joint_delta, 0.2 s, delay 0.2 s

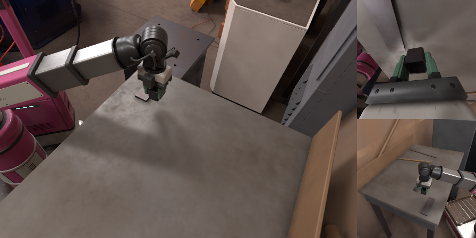R joints -74 113 101 112 -1 -113 115, 129 669 76, 1 -1 -100, 66 75 0, 38. Camera 665 564 656, -56 21 -80, 26 96 6

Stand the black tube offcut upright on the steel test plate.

R434491490489504512603490
